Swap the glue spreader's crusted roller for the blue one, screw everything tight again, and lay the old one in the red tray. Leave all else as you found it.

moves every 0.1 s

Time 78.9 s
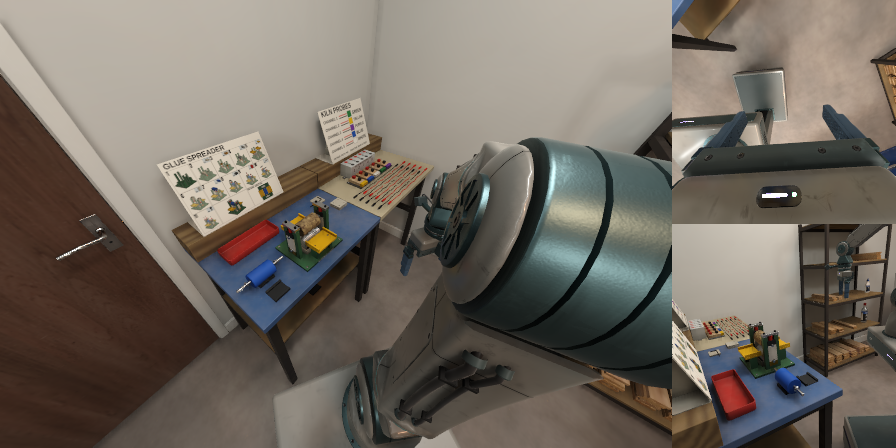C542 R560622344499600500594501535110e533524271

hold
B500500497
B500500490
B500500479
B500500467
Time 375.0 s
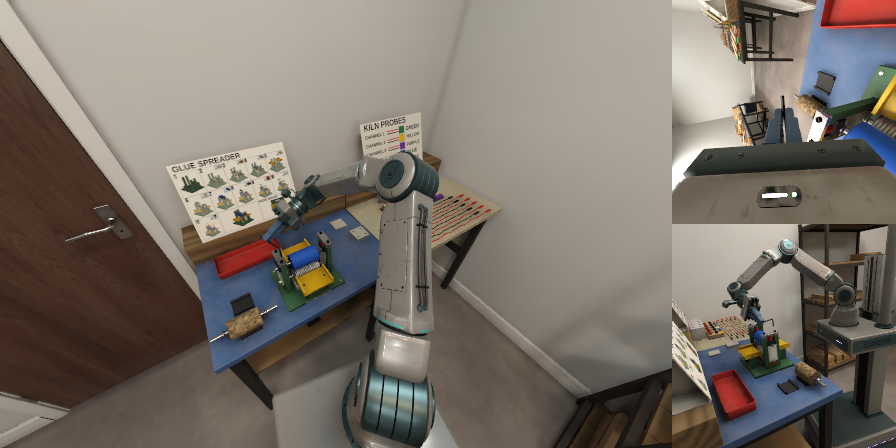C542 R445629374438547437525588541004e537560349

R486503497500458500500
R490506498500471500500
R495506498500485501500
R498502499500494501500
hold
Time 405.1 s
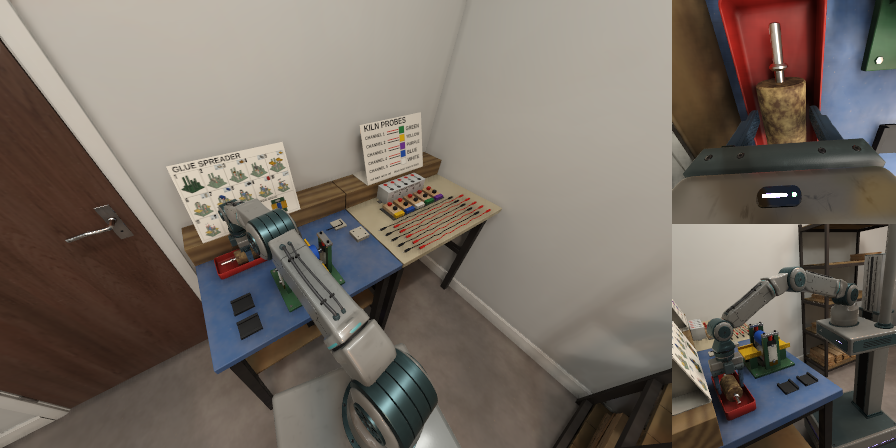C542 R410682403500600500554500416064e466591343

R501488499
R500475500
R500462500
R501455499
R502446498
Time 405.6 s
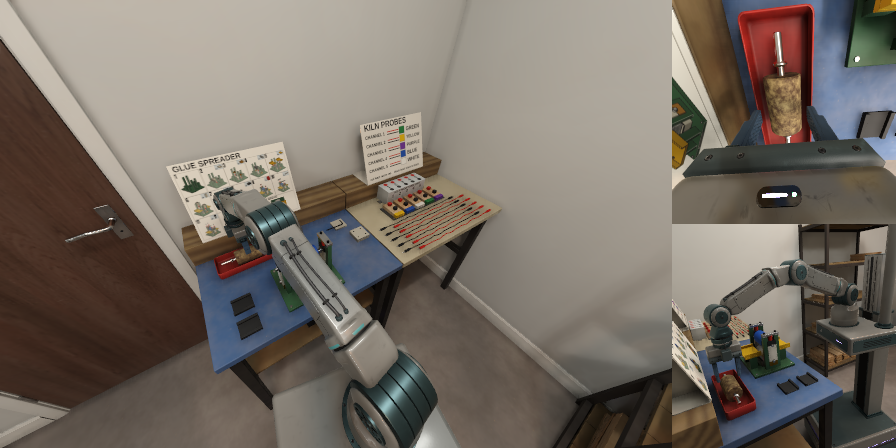C542 R411667403500600500554500416064e468583340

R504441495
R509441486e515460486
R515444475e520450479
R521450466e524446472
R522458462500500500526
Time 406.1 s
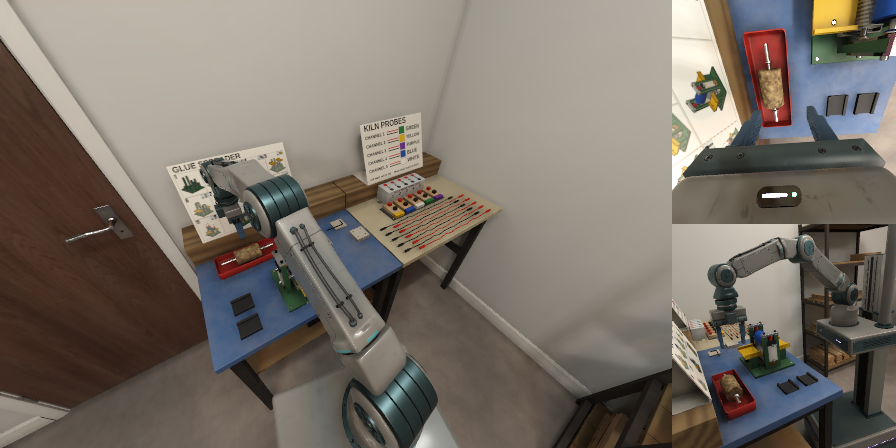C542 R417637393499600501554501416064e477560331

R519470468
R513480479
R506491490
R502497497
hold
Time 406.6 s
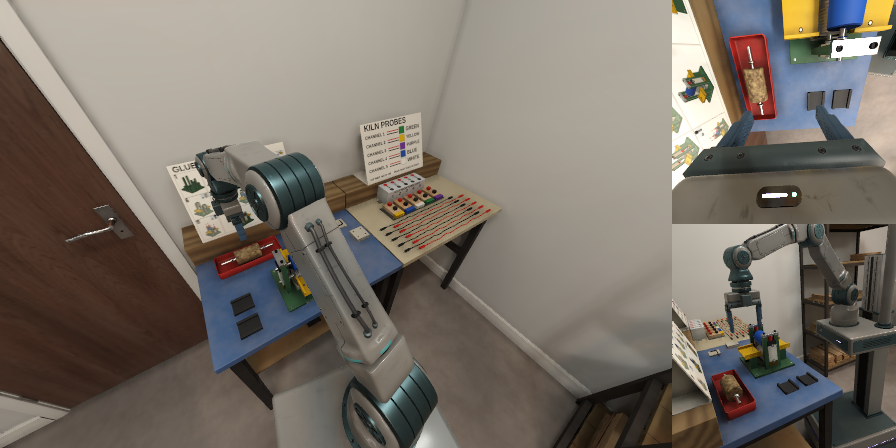C542 R423628383499600501554501416090e484548322

hold
hold
hold
hold
hold
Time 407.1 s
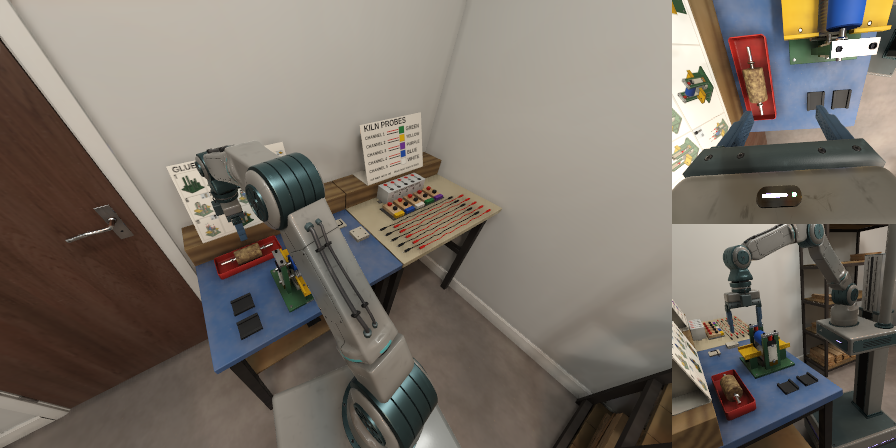C542 R423628383500600500554501416090e484549322

hold
hold
hold
hold
hold
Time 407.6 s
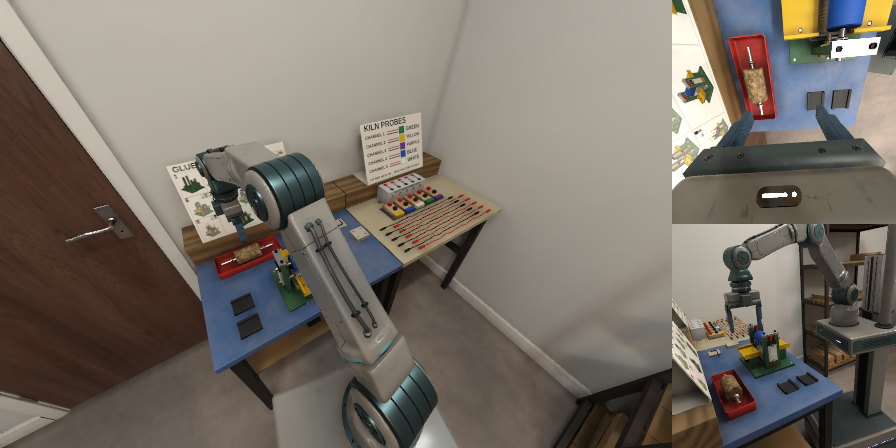C542 R423628383500600500554501416090e484549322

done
